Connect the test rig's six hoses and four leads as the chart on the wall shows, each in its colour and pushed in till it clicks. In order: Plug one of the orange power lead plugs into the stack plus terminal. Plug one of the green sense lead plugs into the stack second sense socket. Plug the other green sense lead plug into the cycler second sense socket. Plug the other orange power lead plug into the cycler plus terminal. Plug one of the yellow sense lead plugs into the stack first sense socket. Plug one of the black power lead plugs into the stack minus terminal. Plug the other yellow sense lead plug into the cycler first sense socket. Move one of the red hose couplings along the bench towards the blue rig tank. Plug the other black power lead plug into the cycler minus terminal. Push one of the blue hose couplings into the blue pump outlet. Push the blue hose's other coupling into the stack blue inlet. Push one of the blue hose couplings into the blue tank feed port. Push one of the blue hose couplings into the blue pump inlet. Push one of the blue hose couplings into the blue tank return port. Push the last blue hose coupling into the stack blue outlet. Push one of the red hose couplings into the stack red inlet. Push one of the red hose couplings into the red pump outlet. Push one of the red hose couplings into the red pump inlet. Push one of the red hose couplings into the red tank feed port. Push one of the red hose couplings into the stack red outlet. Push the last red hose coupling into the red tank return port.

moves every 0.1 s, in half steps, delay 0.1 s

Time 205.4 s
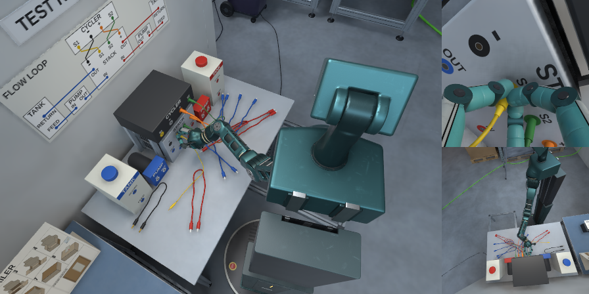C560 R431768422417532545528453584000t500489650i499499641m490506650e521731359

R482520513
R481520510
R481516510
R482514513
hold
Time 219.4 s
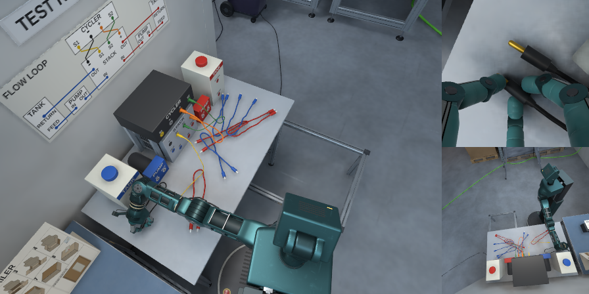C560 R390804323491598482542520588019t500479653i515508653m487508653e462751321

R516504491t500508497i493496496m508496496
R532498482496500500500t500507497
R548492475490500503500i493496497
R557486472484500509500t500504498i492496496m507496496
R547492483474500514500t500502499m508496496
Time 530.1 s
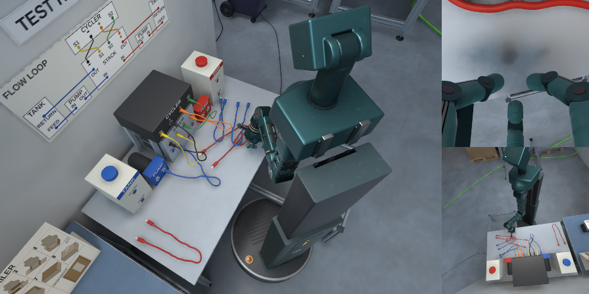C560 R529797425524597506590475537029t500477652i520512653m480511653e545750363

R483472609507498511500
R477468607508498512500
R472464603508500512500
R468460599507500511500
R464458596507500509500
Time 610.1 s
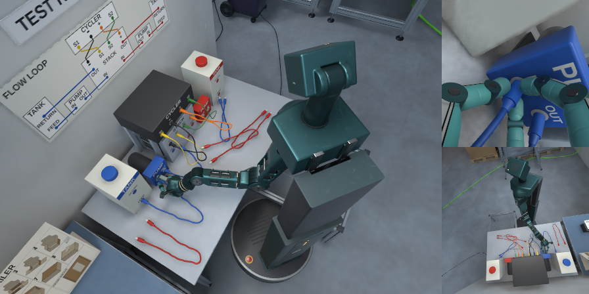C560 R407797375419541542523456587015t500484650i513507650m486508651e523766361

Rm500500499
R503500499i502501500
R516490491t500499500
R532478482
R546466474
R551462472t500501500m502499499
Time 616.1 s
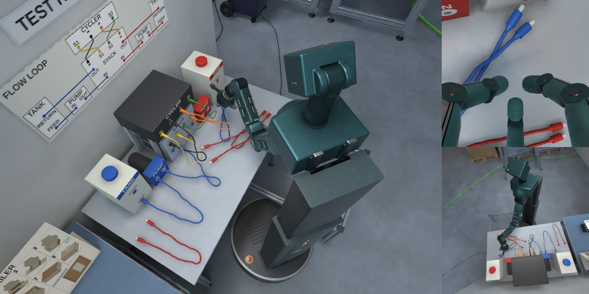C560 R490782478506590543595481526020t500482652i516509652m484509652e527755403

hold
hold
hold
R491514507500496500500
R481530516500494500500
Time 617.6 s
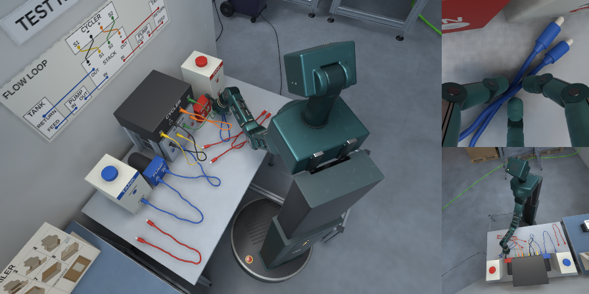C560 R483802483505590543592479534019t500482652i515509652m484509652e524753405

R500502496t500504500i496498500m504498500
R498502495t500504500i496498500m504498500
Rt500504500i496498500m504498500
Rt500505500i495497500m504498500
Rt500505500i494497499m505497500
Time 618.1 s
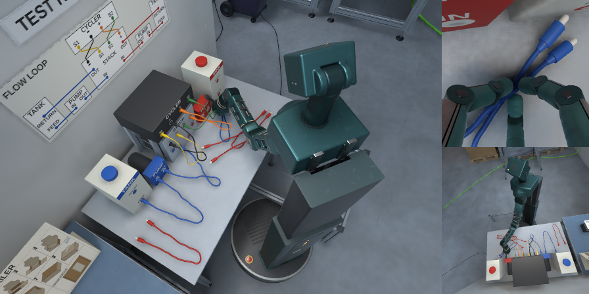C560 R482802482505590544592479534009t500488653i511506653m489507653e524753404

Rt500506499i493496499m506497499
Rt500502499i492496498m507496499
Ri492495498m503498498
Rt500507497i493496496m507496496
Rt500510496i489494493m511494494
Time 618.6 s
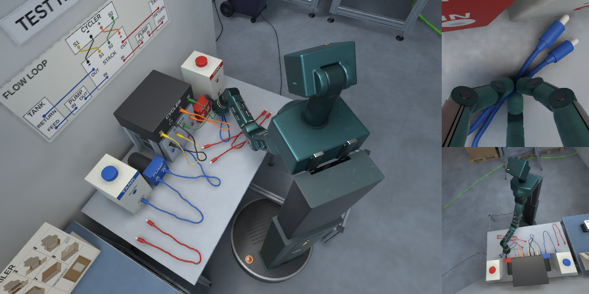C560 R482802482505590544592479534006t500488654i509505655m490506655e524753404

Rt500513494i485491490m515491491
Rt500513494
hold
hold
R510488497
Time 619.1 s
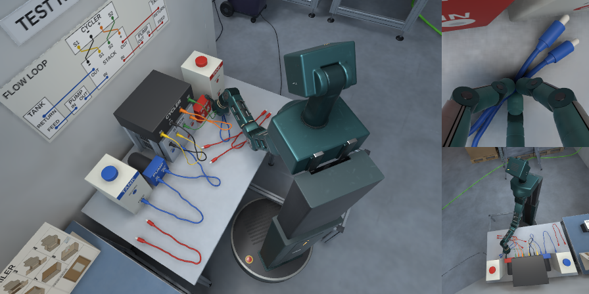C560 R482802482505590544592479534004t500490654i508505655m490506654e524753404

R524474494
R542478490
R559490486500502500500
R569498481
R569498481500502500500
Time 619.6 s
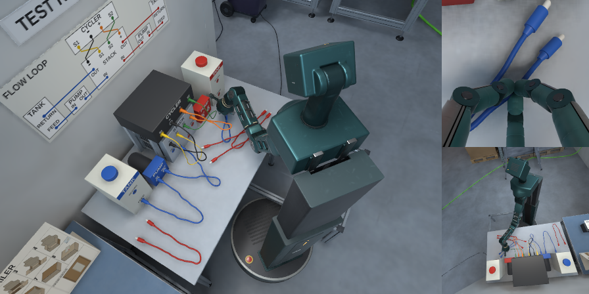C560 R491799480505590543592479533002t500490654i506503653m490506654e529756401

R569500481500504500500
R566502482
R557510485499502497500
R542516490499502497500
R522524493
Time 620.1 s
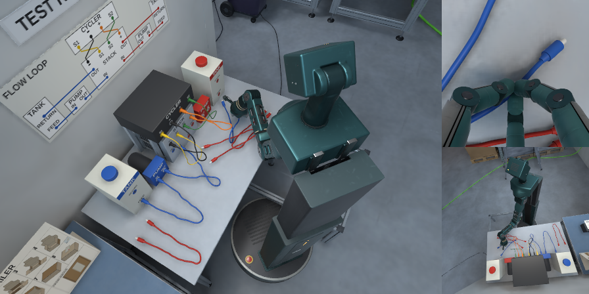C560 R508799475506590543593479531002t500490654i506503653m490506654e537761394

R507526498i488493492
R500516504t500507496i493496495m510494494
R501502509t500497498i503502498m500500497
Rt500491498i510506499m494504498
Rt500491499i511507500m493504499
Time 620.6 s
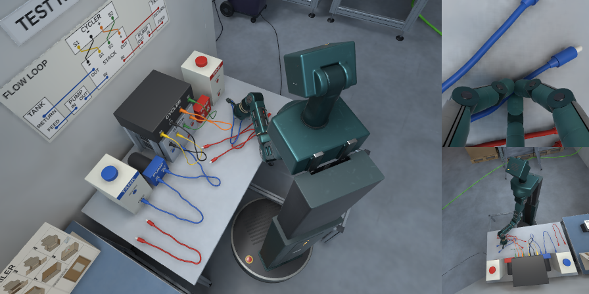C560 R511803475507590543593478531003t500489653i506504653m490506654e538762393

Rt500491500i511507501m494504500
Rt500493501i505503501
Ri501501500
R500498500m499500500
R500482500t500503500i495497498m505497498
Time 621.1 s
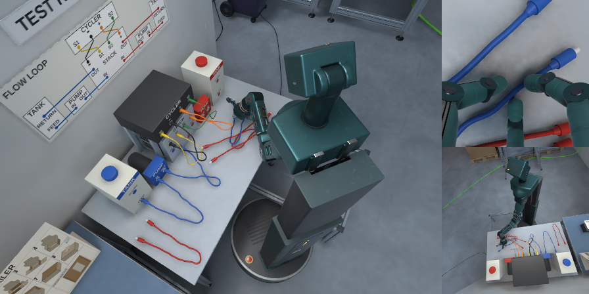C560 R511803475507590543593478531024t500480651i518510652m483510652e538762393

R499466502t500507498i491495496m510495496
R499458502t500509497i490494495m511494495
R500462500t500498501i503502502m496502502
R500476500
hold
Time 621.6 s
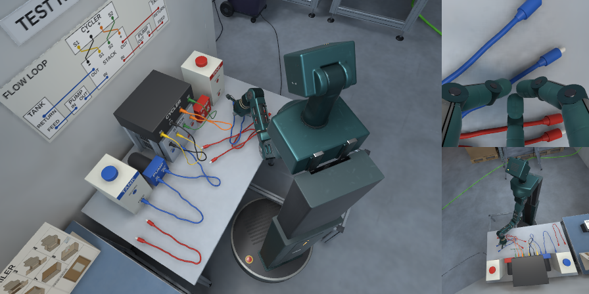C560 R511796475507590543593478531007t500486650i510506649m491505649e537761395

hold
hold
R500480500
R501460503t500497500i503502500m497502500
R504446512496502500500
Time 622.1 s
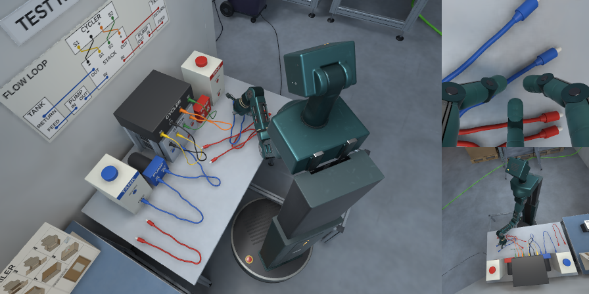C560 R511793475507590543593478531022t500480652i516509653m483510652e537760396

R507448526489506502500
R513476550479510505500
R518508566472514507500
R519520563472514507500
R514516548479510505500
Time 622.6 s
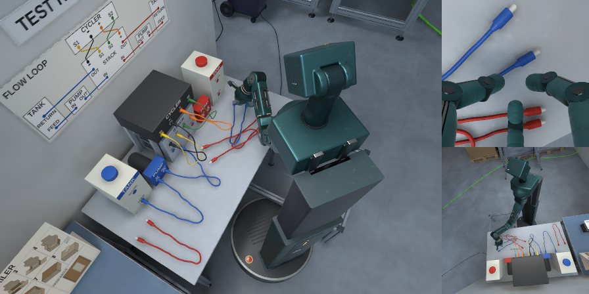C560 R514786484506595530595485527028t500477652i519511653m480511652e537751411

R508508524489504502500
R504502508
hold
hold
R502524507
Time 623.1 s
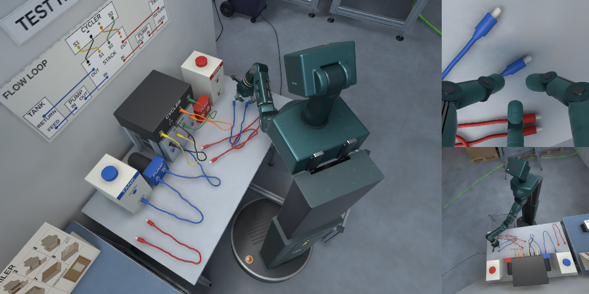C560 R516788491506598520596490524028t500477652i519511653m480511652e538744420

R504546517502500501500
R506556519
R503556516
R502550507
R501540503
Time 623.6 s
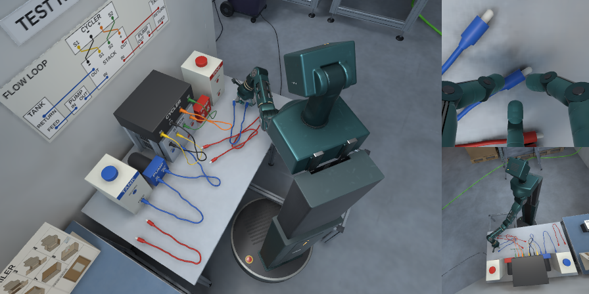C560 R516799494505598520596490524029t500477652i519511653m480511652e538742421

R502522501
R501510498t500502500m502499500
R500508496500500500500t500505500m504498500
R498508495503500499500i499499500m504498500
R498508493503500499500t500505500m504497500
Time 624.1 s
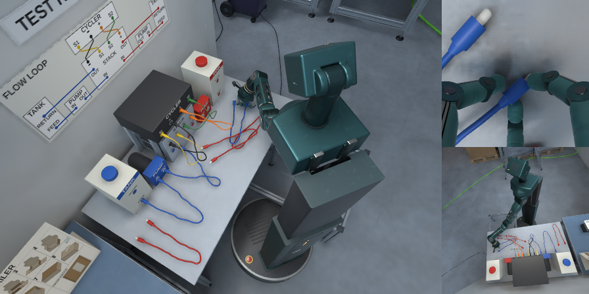C560 R517803495505597522596489524027t500479652i521512653m482511652e538742421

R498508493503500499500t500504500m504498500
Rt500502499i495497498m503498498
Rt500504498i490494496m506496497
Rt500504497i490494495m507496496
R500506496500500500500i491495496
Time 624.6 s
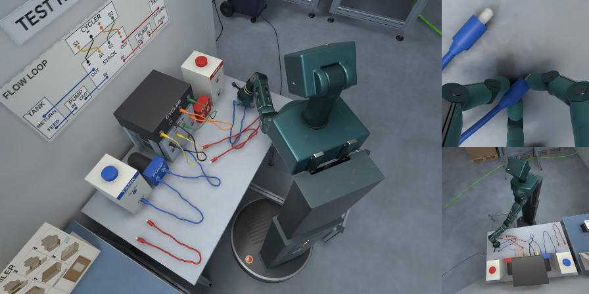C560 R517804494506597525596488524022t500484652i521512653m485508652e538745419

R498506493508500496500
R496506492520500492500
R497504490531500490500
R497504490541500487500
R497506490545500487500
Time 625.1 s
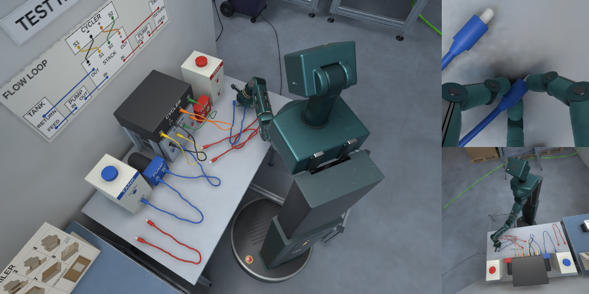C560 R516804494510592538596481521019t500484651i519511652m486508651e538751411

R499506491545500487500
R499506491545500487500
R498506493543500486500
R498504493536500490500
R498504493526500493500
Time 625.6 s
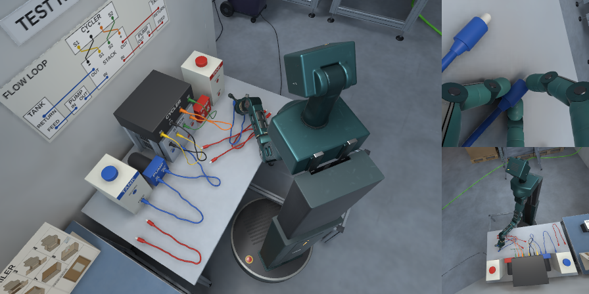C560 R516803493519568571593464510019t500485651i519511652m486508651e538763390

hold
R500502500505500498500t500502500i496497499m503498499
Rt500501500i497498499m502498499
R500500500500500500500m502498499
R501498498t500502499i494496497m504497497
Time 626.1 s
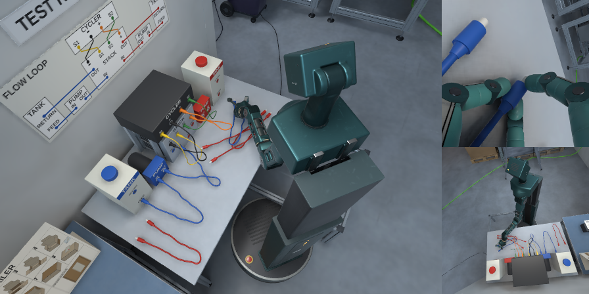C560 R516803493521558579591459505018t500485651i518511652m487508651e538765385

R500480496500494506500t500505498i491495496m507495496
R499454491502488511500i491494496m508495496
R501426485504482517500t500506498i491494496m508495496
R503410482505478521500m507494496
R503402482504476523500t500507497i490493495m509493495
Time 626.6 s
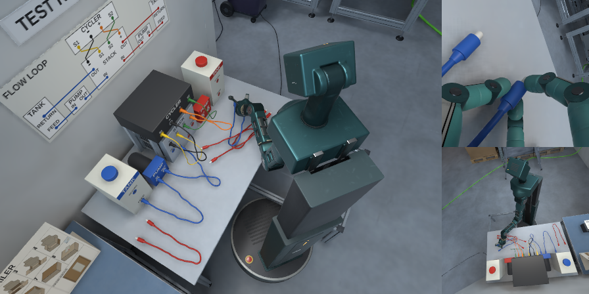C560 R516795491511558580593466512016t500485651i517510652m487507651e540766383

R500402483502476522500t500508496i488492494m510492494
R498402482501476522500t500510495i487491493m512492493
R498400482501476520500i487492493m512492493
R497402480499478519500i487492493m511491493
R493402478497480518500i487492493m511491493
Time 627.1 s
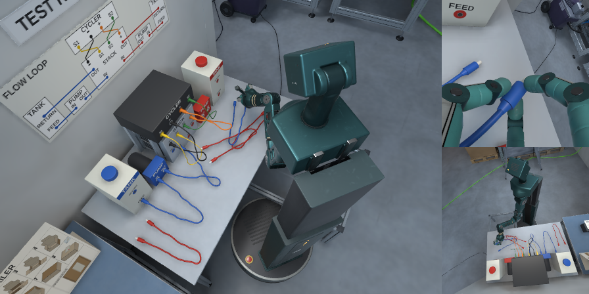C560 R515769485482556581593484532016t500486651i517510651m488507650e544765386

R491404478498480516500i487492493m511491493
R489404477497480514500i487491493m511491493
R488406474497482514500i487492493m511491493
R485406471498482512500i488492493m511491493
R485406471496482511500i488492494m511491493
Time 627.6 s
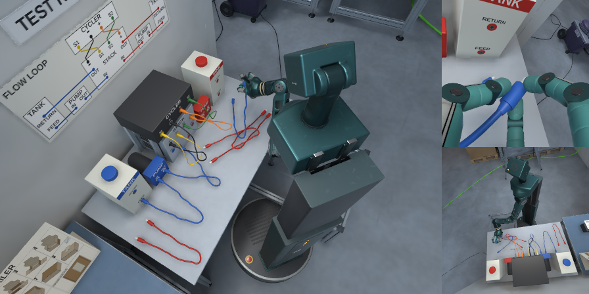C560 R512744479460553575588498548015t500486651i516509651m488507650e548760398

R485404471496482511500i489492494m511491493
R485406471496484511500i489492494m511491493
R485406471496484511500i489492494m511490493
R483406472496482511500i489492494m511490493
R483406472496482511500i490492495m511490493
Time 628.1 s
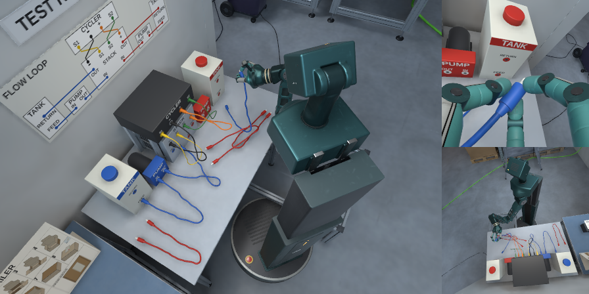C560 R508719470444550566579508561015t500486651i516509650m488507651e551750413

R483406470494482511500i490493495m511490493
R483406470494482511500i490493495m511489492
R483408470495482509500t500506497i496496498m506492495
R481412465495482509500i496496498m506492495
R472418455495480509500i496496499m506492496
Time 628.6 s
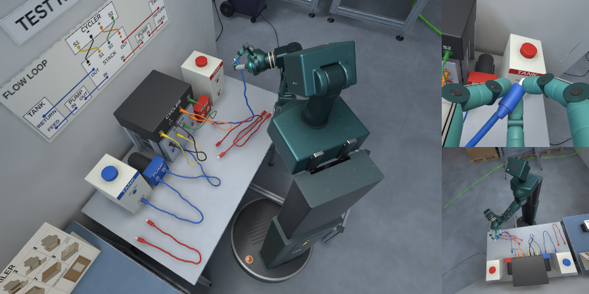C560 R503694462430548554567517572014t500486651i515509650m488507651e553734428

R465430444495478509500t499508496i494495497m508490494
R457446433496474505500t499508496i492494496m510489493
R452462427497472503500t499509496i490493495m512488492
R448478423499474504500i491493495m511488492
R446490420499474502500t499508496i491493495m511488492
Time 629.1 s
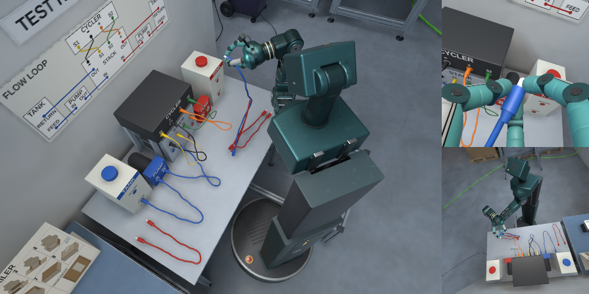C560 R493678446418545536550524584013t500487650i515509651m488507651e549721436

R445498418500474500500t499508496i491493495m511488492
R447500418500474500500t499507496i493494496m509489493
R448500421500474500500t499506497i495496497m508490494
R451500426498476499500t499505498i496497499m507491495
R460500440498482499500t499505498i497497499m507491495
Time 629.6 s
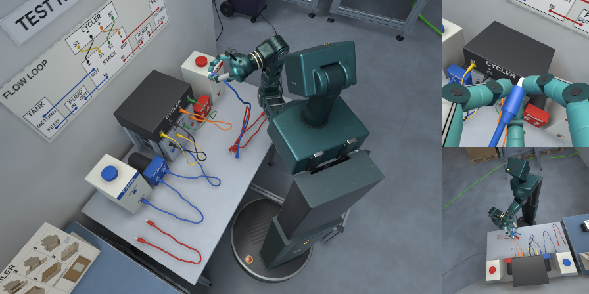C560 R479677424412545516529524593013t500487650i515509651m488507651e534721436

R471500457500486500500t499506497i495496498m507490494
R487500478t499506497i495496497m507490494
Rt499505497i495496497m507490494
Rt499506497i493495496m508490493
Rt499507497i491494496m509489493
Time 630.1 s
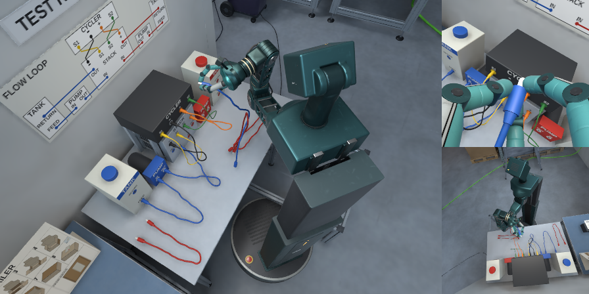C560 R473677414411545507520524595012t500488650i516509651m489506650e526721434

Ri490493495m510489492
R498500499t499507497i490493495m509489493
Rt499507497i490493495m509489493
Rt499507496i490493495m509489493
Rt499507496m509489493
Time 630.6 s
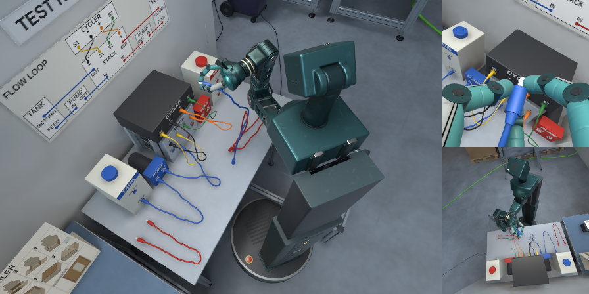C560 R472677414411545507520524595011t500489650i516509651m490506650e526721434

Rt499507496m509489493
Rt499506497i490493495m508489493
Rt499506497i490493495m508489493
Rt499506497i490493494m508489493
Rt499506497i490493494m508490493
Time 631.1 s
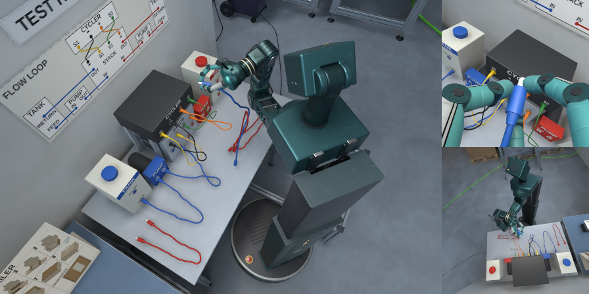C560 R473677414411545507520524595011t500489649i516509651m490506650e526721434

Rt499506497i490493494m508490493
R501500503t499506497i490493495m508490494
R506508517501504498500t499505498i491494496m507491495
R512520536501512498500t499504498i492494496m506491495
R521532559503518497500t499504498i492494496m506491495
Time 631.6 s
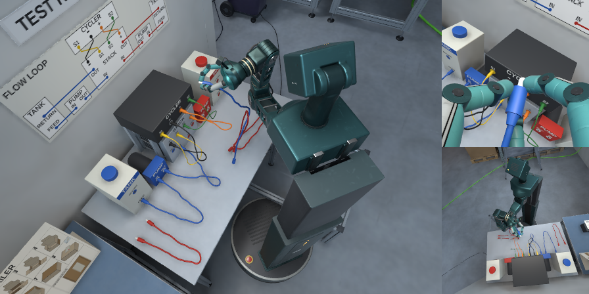C560 R473677416411545508521524595011t500489649i516509651m490506650e527721434

R527542576503524497500t499504498i493494496m505491495
R529548588504528495500t499501500i497497499m502495498
R529552588504528495500i496496498m502495497
R530556586505528493500t499502499i495495498m503494497
R530560581507528494500t499504498i493495497m505493496
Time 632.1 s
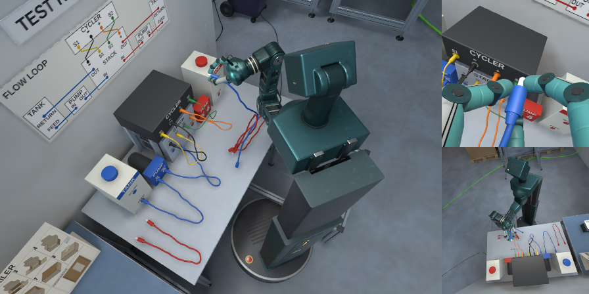C560 R480688436416547527540520589012t500488650i517510651m490506650e536731430

R528568574507528492500i493494496m505493496
R528574568505526491500i493494496m505493496
R529582560506526489500t499504498i493494497m504493497
R528588555506526489500t499504498i494495497m504493497
R527590548507524488500t499505498i494494497m504493497
